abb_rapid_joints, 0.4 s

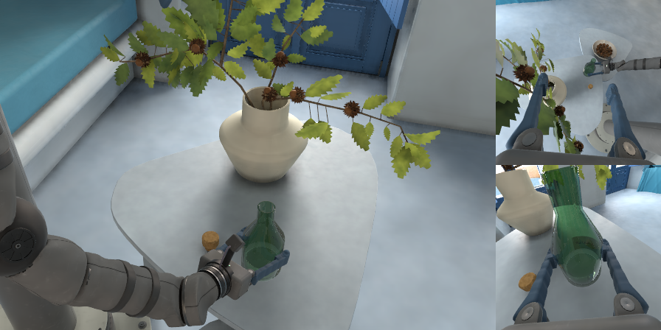R joints -2 23 -19 51 -29 41 -156, 486 -293 545, 85 42 -31, 44 -90 0, 88. L joints 54 53 -61 124 -118 61 -24, 480 55 976, 26 -71 -65, -94 -33 0, 124. Camera 137 -844 1318, 37 67 -64, 89 -45 4
T_ROB_R: MoveAbsJ [-2.3,23.3,-18.9,51.4,-29.3,40.8,-156.0], vmax, fine, tool0;
T_ROB_R: g_MoveTo 88.3;
T_ROB_L: MoveAbsJ [54.0,52.6,-60.8,124.1,-118.4,60.6,-24.2], vmax, fine, tool0;
T_ROB_L: g_MoveTo 124.0;

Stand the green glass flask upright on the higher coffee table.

T_ROB_R: MoveAbsJ [0.3,20.9,-18.5,44.5,-30.1,44.8,-159.5], vmax, fine, tool0;
T_ROB_R: g_MoveTo 78.9;
T_ROB_L: MoveAbsJ [54.0,52.6,-60.8,124.1,-118.3,60.6,-24.3], vmax, fine, tool0;
